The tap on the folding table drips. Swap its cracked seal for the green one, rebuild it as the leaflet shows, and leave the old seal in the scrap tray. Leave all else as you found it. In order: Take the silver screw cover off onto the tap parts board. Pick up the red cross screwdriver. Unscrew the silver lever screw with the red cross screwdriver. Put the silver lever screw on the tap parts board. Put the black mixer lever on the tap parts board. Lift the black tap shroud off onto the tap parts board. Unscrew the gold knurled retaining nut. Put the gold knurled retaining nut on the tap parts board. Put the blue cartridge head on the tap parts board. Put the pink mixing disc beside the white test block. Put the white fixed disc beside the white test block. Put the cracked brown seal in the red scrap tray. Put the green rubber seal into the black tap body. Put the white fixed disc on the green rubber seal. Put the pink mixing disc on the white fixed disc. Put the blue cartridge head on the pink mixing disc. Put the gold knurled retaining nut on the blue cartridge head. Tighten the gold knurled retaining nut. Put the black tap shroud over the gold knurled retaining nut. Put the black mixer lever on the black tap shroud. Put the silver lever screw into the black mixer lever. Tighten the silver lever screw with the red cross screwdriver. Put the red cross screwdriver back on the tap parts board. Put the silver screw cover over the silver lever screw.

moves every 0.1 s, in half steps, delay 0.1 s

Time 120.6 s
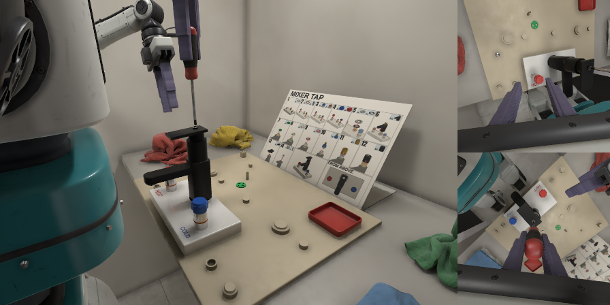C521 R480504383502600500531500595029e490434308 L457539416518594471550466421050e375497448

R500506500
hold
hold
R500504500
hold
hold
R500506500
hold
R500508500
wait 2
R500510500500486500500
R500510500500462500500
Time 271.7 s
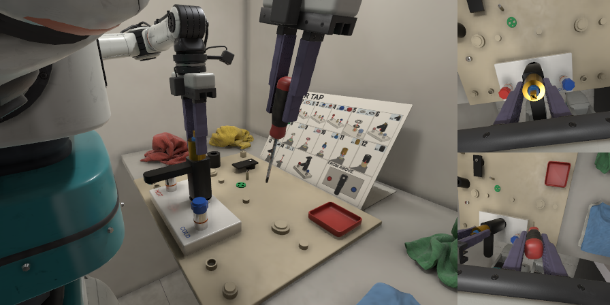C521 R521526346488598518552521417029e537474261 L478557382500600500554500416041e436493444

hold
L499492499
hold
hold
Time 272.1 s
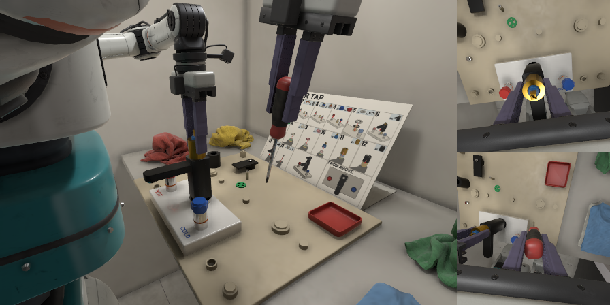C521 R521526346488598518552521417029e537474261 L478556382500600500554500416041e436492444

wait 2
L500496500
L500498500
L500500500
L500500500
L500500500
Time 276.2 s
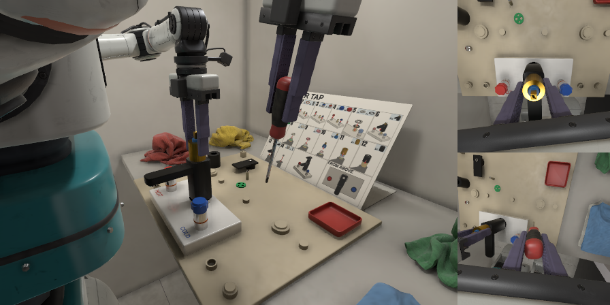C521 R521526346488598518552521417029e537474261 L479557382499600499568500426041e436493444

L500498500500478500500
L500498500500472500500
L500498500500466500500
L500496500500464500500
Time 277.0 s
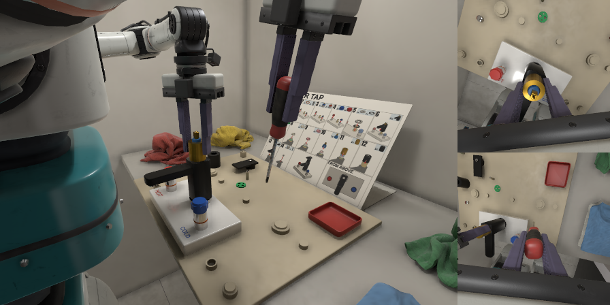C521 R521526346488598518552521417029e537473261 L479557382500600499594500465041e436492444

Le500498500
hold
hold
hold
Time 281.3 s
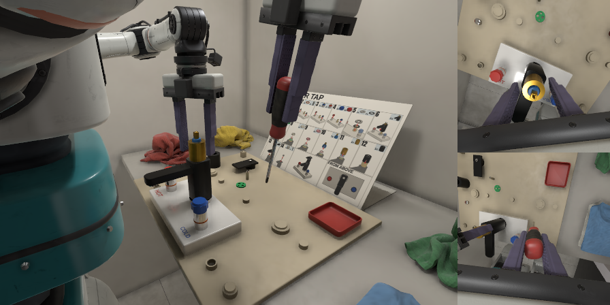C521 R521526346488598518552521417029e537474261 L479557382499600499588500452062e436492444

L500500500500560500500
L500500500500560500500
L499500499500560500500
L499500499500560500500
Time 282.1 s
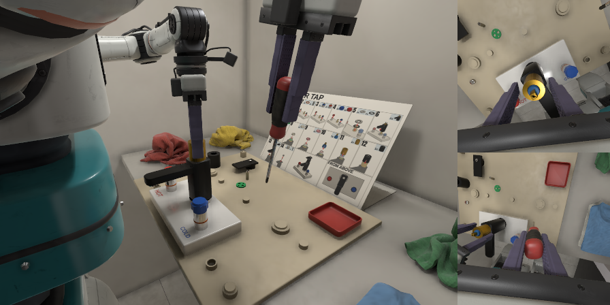C521 R521526346488598518552521417029e537474261 L478557382499600499514500401062e436495444

L500500500500560500500
L500500500500560500500
L501500501500560500500
L501500501501560499500
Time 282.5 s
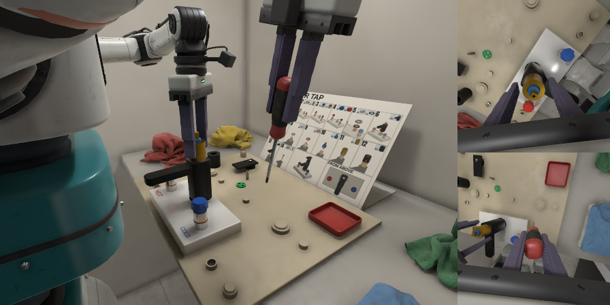C521 R521526346488598518552521417029e537474261 L478557383499600500468499405062e437497444

L500500500501560499500
L499500499500560500500
L499500499500560500500
L500500500500560500500
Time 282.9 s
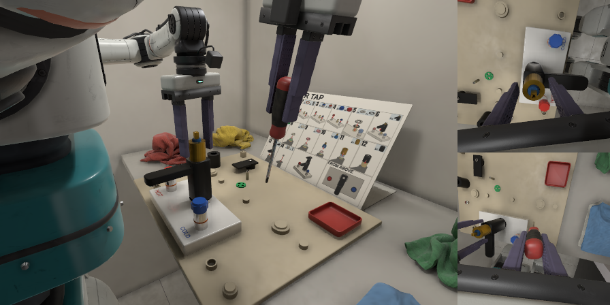C521 R521526346488598518552521417029e537474261 L479557383499600501429500430062e437498444

L500500500500560500500
L500500500500560500500
L500500500500560500500
L501500501500560500500
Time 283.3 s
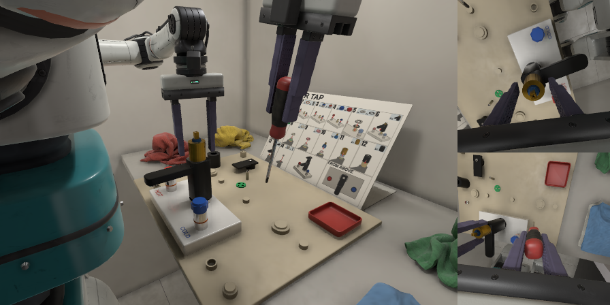C521 R521526346488598518552521417029e537474261 L479557384500600501405500469062e437499444

L503500500500560500500
L501500499500560500500
L500500500500560500500
L500500500500546500500
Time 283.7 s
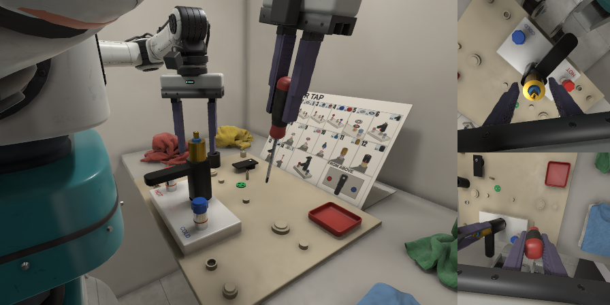C521 R521526346488598518552521417029e537474261 L480557384500600501401500515062e438500443

L500500500500522500500
hold
hold
hold
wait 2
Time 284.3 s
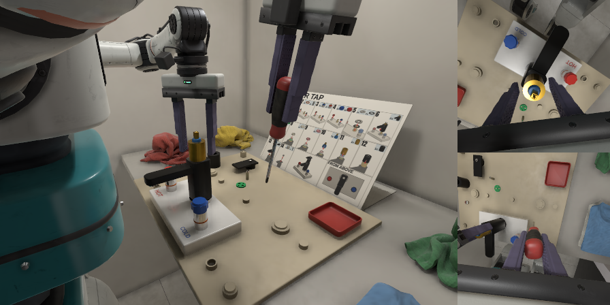C521 R521526346488598518552521417029e537474261 L480557383500600501405500530062e438501443

hold
L499500501500500500496
hold
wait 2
L500500500500500500496
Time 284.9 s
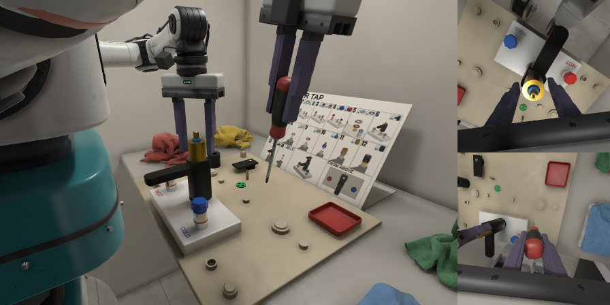C521 R521526346488598518552521417029e537474261 L480557384500600501405500530058e438501443

hold
L500500500500500500496
hold
L500500500500500500496
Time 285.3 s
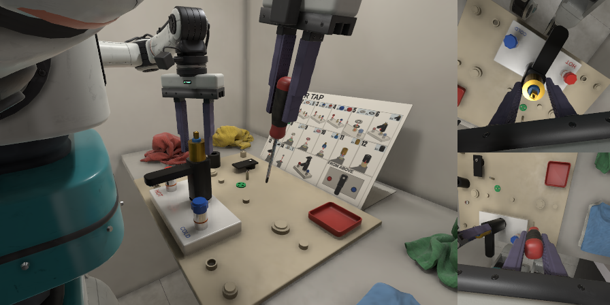C521 R521526346488598518552521417029e537474261 L480557384500600501405500530050e438501444

hold
L500500500500500500496
hold
L500500500500500500496
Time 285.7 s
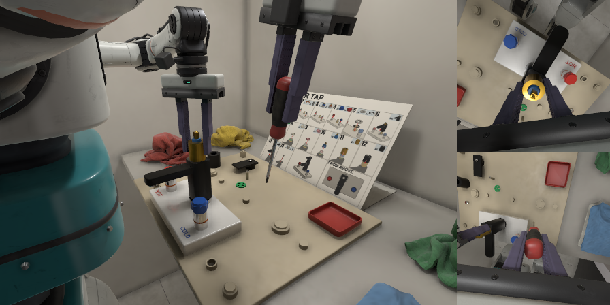C521 R521526346488598518552521417029e537474261 L480557384500600501405500530042e438501444

hold
L500500500500500500496
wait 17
L500500500500492500500
L500500500500480500500
L500500500500472500500
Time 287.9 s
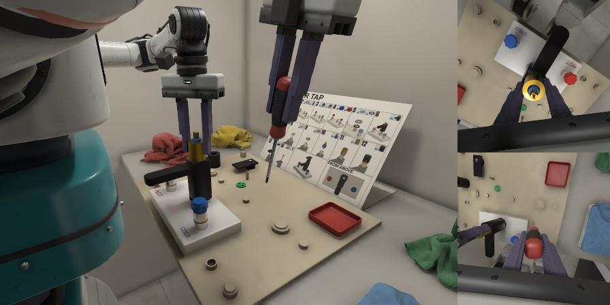C521 R521526346488598518552521417029e537474261 L480557384500600501404500528041e438501443

L500500500500470500500
L500500500500470500500
L500500500500470500500
L500500500500470500500
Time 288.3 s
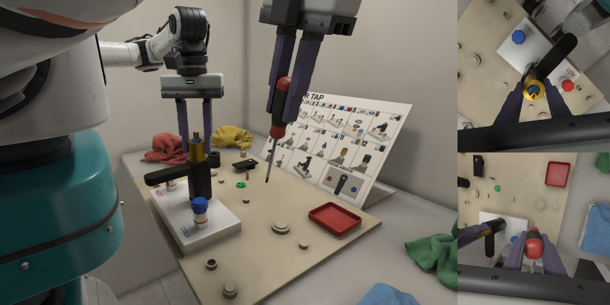C521 R521526346488598518552521417029e537474261 L480557384500600501400500506041e438501444

L500500500500470500500
L500500500500470500500
L500500500500470500500
L500500500500470500500
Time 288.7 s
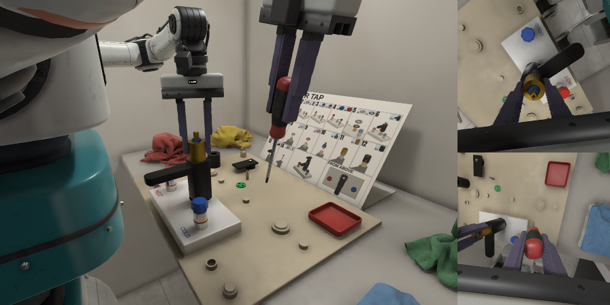C521 R521526346488598518552521417029e537474261 L479557384499600501401500483041e437501444

L500500500500470500500
L500500500500470500500
L500500500500470500500
L500500500500470500500
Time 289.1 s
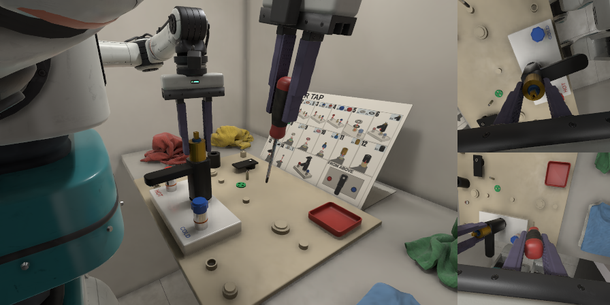C521 R521526346488598518552521417029e537474261 L479557384499600500408500461041e437501444

L500500500500470500500
L500500500500470500500
L500500500500470500500
L500500500500478500500
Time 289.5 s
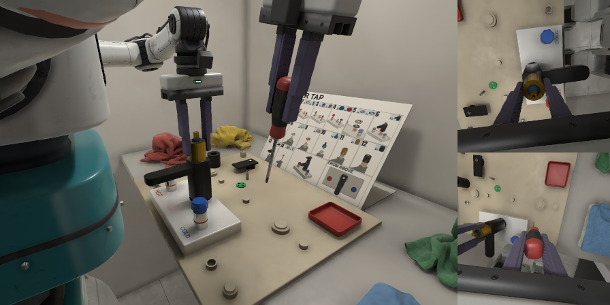C521 R521526346488598518552521417029e537474261 L479557384499600500420500440041e437500444

L500500500500490500500
hold
hold
L500500500500484500500
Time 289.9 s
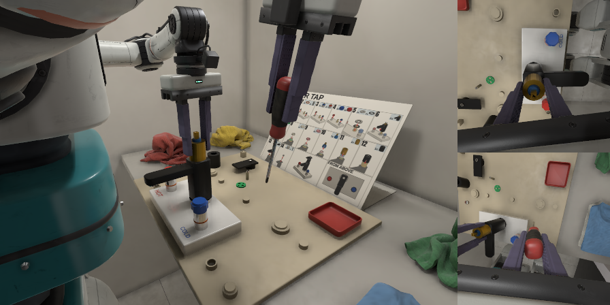C521 R521526346488598518552521417029e537474261 L479557383499600500426500432041e437500444

L500500500500454500500
L500500500501436501500
L500500500501430501500
L500500500500430500500
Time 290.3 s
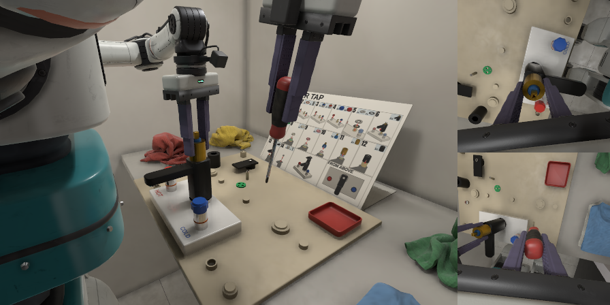C521 R521526346488598518552521417029e537474261 L479557383499600500449500414041e437500444

L500500500500430500500
L500500500500430500500
L500500500500428500500
L500500500500428500500
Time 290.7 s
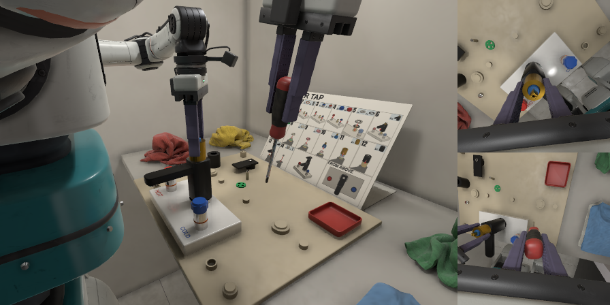C521 R521526346488598518552521417029e537474261 L478557383499600500501500400041e437500444

L500500500500430500500
L500500500500430500500
L500500500500430500500
L500500500500430500500
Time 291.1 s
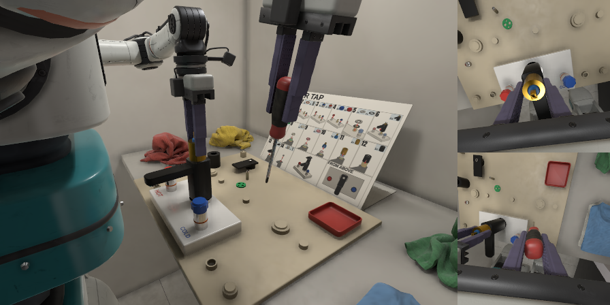C521 R521526346488598518552521417029e537474261 L478557382499600499553500415041e437499444

L500500500500430500500
L500500500500430500500
L500500500500428500500
L500500500500428500500
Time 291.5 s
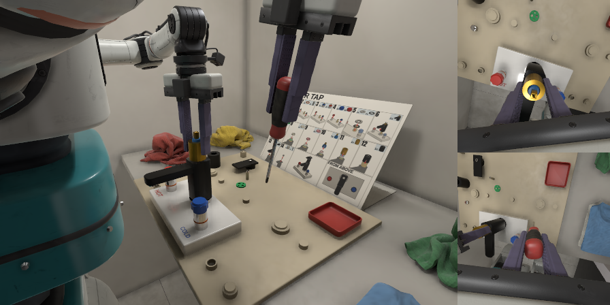C521 R521526346488598518552521417029e537474261 L479557381500600499589500454041e437499444

L500500500500430500500
L500500500500446500500
L500500500500474500500
hold
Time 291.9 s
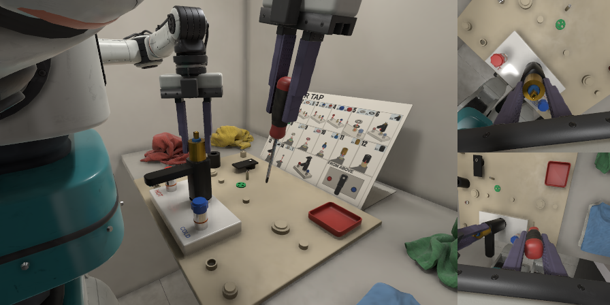C521 R521526346488598518552521417029e537474261 L479557381500600499600500502041e437498444

hold
hold
hold
L500498500
hold
L500500500
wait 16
L500500500500500500521
hold
hold
hold
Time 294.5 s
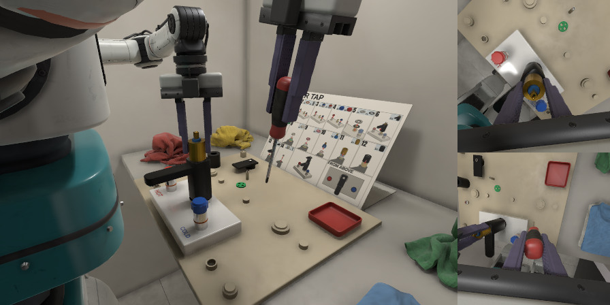C521 R521526346488598518552521417029e537474261 L480557381500600499600500505041e437498444

hold
hold
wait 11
L500500500500506500500
L500500500500528500500
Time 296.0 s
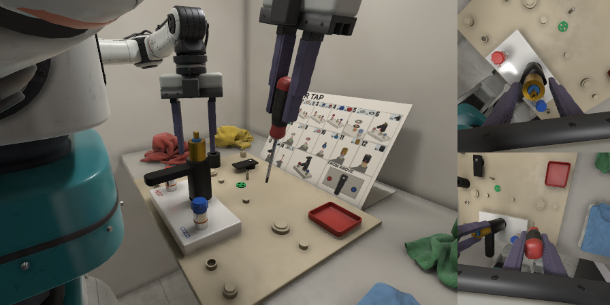C521 R521526346488598518552521417029e537474261 L480557381500600499600500505062e437498444

L500500500500550500500
L500500500500560500500
L500500500500560500500
L500500500500560500500
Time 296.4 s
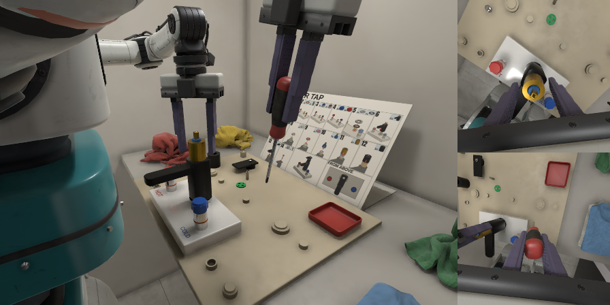C521 R521526346488598518552521417029e537474261 L479557381500600499596500473062e437499444

L500500500500560500500
L500500500500560500500
L501500501500560500500
L501500501500560500500
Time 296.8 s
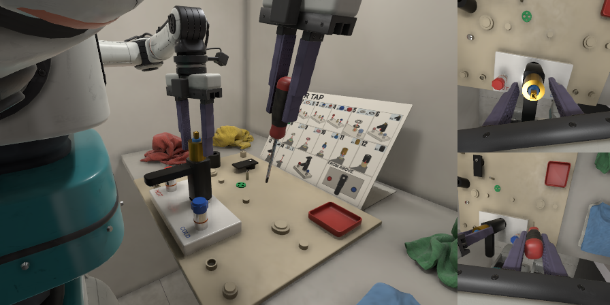C521 R521526346488598518552521417029e537474261 L479557382499600499574500432062e437500444

L500500500500560500500
L500500500500560500500
L499500501500560500500
L499500501500560500500
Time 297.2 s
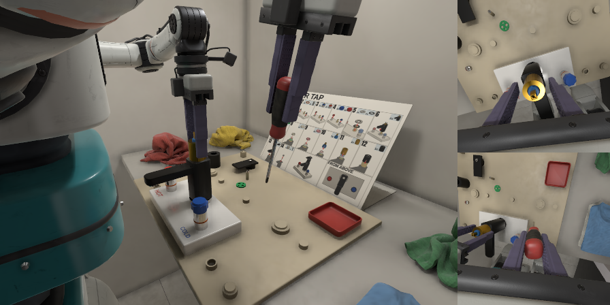C521 R521526346488598518552521417029e537474261 L479557382499600499535499407062e437501444

L500500500500560500500
L500500500500560500500
L499500499500560500500
L499500499500560500500
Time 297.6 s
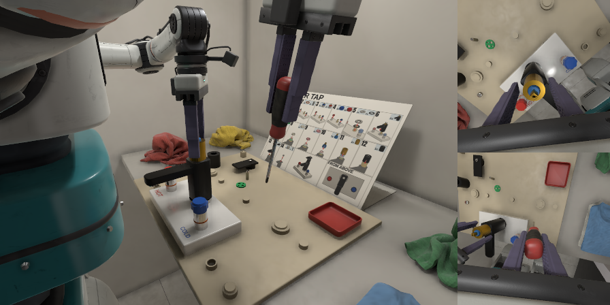C521 R521526346488598518552521417029e537474261 L478557383498600499490499401062e438502443

L500500500501560499500
L500500500501560499500
L500500500500560500500
L500500500500560500500
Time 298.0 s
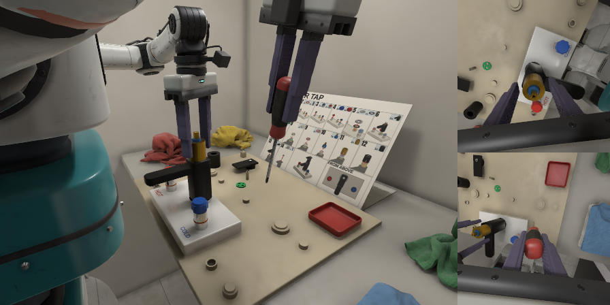C521 R521526346488598518552521417029e537474261 L478557383499600501446500416062e438503443

L500500500500560500500
L500500500500560500500
L500500500500560500500
L500500500500560500500
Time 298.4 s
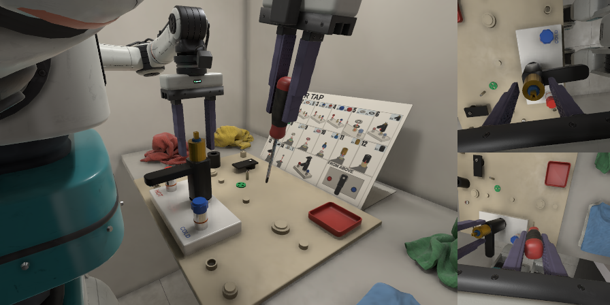C521 R521526346488598518552521417029e537474261 L479557384499600501414500449062e438504443

L500500500500560500500
L500500500500554500500
L500500500500532500500
hold
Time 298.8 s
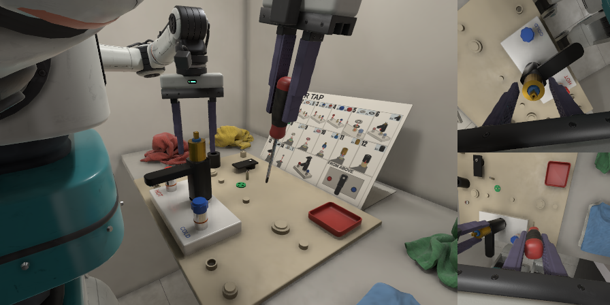C521 R521526346488598518552521417029e537474261 L479557384499600501400499491062e438505443

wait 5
L500500500500500500496
hold
hold
hold
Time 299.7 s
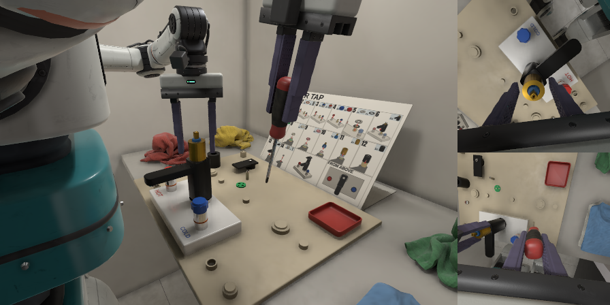C521 R521526346488598518552521417029e537474261 L479557384499600501400499495062e438505443

L500500500500500500496
hold
L500500500500500500496
hold
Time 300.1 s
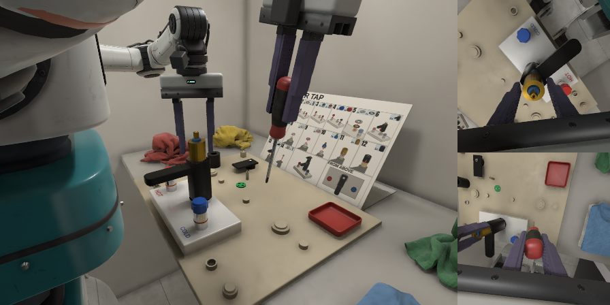C521 R521526346488598518552521417029e537474261 L479557384499600501400499495054e438505443

L500500500500500500496
hold
L500500500500500500496
hold
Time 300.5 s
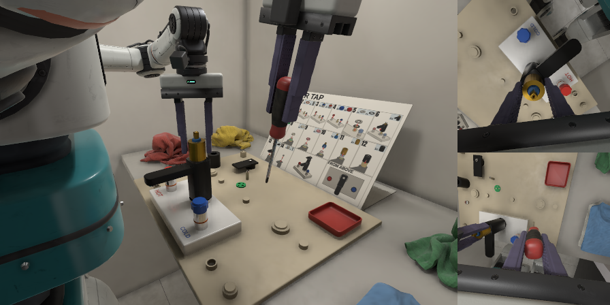C521 R521526346488598518552521417029e537474261 L479557384499600501400499495046e438505443

L500500500500500500496
hold
L500500500500500500496
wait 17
L500500500500492500500
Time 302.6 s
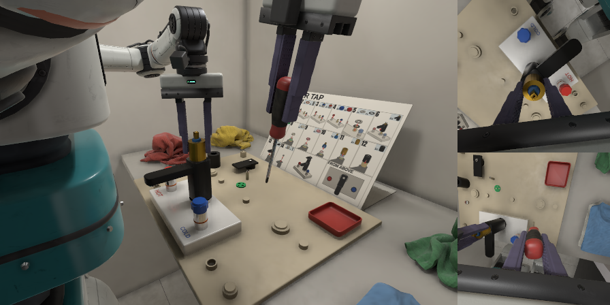C521 R521526346488598518552521417029e537474261 L480557384500600501400500495041e438505443

L500500500500464500500
L500500500500436500500
L500500500500424500500
L500500500500422500500
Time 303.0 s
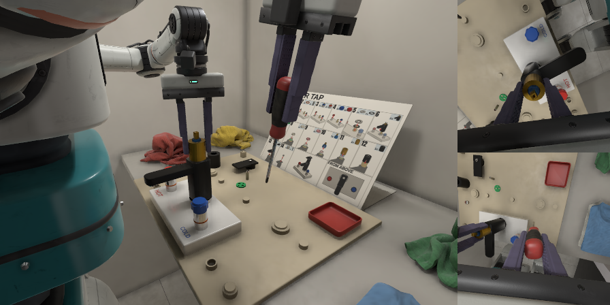C521 R521526346488598518552521417029e537474261 L479557384499600501405500469041e438505443

L500500500500422500500
L500500500500422500500
L500500500500422500500
L500500500500422500500
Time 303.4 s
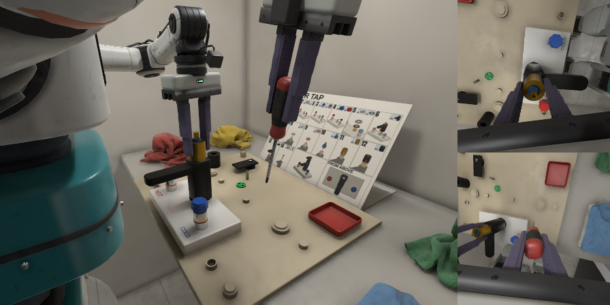C521 R521526346488598518552521417029e537474261 L479557383499600500439500421041e438505443

L500500500500422500500
L500500500500422500500
L500500500500422500500
L500500500500422500500
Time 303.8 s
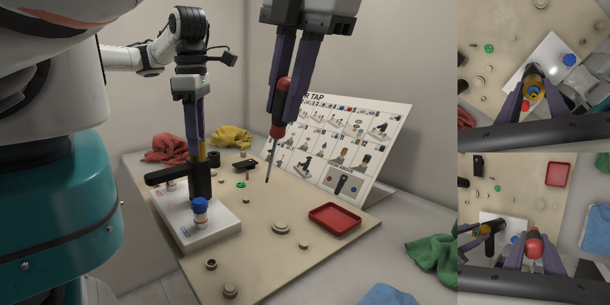C521 R521526346488598518552521417029e537474261 L478557383499600500494500400041e438504443

L500500500500422500500
L500500500500422500500
L500500500500422500500
L500500500500422500500
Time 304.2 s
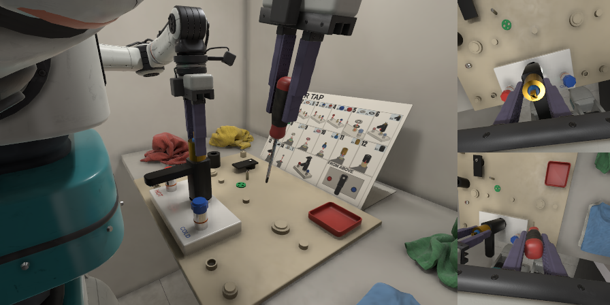C521 R521526346488598518552521417029e537474261 L479557382499600499551500414041e438504443

L500500500500424500500
L500500500500424500500
L500500500500422500500
L500500500500422500500
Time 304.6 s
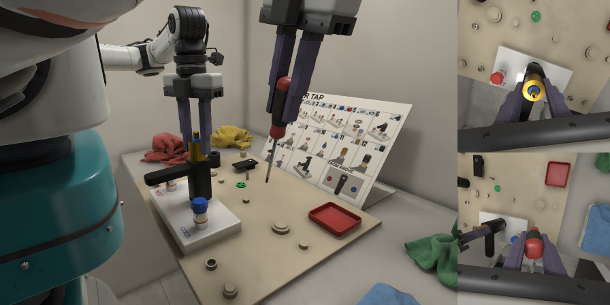C521 R521526346488598518552521417029e537474261 L479557381500600499590500457041e438504443

L500500500500430500500
L500500500500458500500
L500500500500486500500
hold
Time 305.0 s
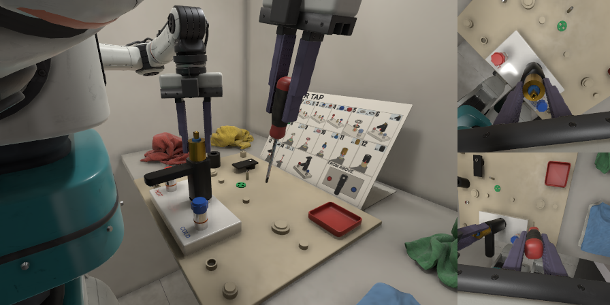C521 R521526346488598518552521417029e537474261 L479557381500600499600500504041e438504443

hold
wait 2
L500498500e499490501
Le497484503
L500500500e500502500
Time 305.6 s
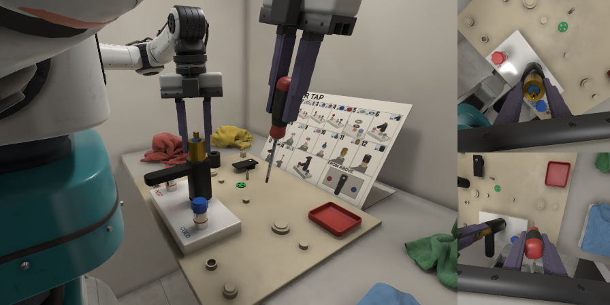C521 R521526346488598518552521417029e537474261 L480557381500600499600500505041e438503443

hold
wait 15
L500500500500500500521
hold
hold
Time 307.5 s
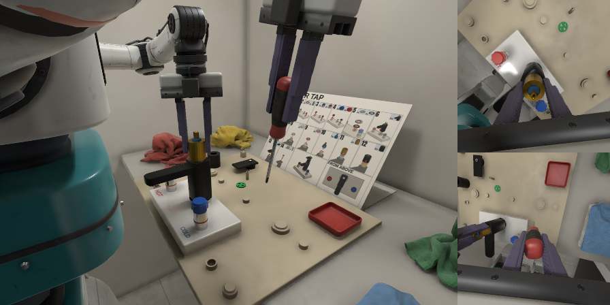C521 R521526346488598518552521417029e537474261 L480557381500600499600500505041e438503443

hold
hold
hold
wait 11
L500500500500512500500
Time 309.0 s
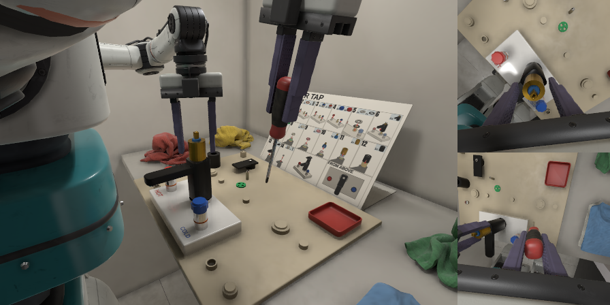C521 R521526346488598518552521417029e537474261 L480557381500600499600500505062e438503443

L500500500500536500500
L500500500500554500500
L500500500500560500500
L500500500500560500500
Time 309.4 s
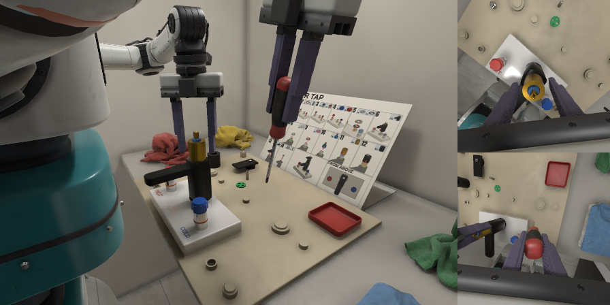C521 R521526346488598518552521417029e537474261 L479557381500600499598500481062e438503443

L500500500500560500500
L500500500500560500500
L500500500500560500500
L500500500500560500500
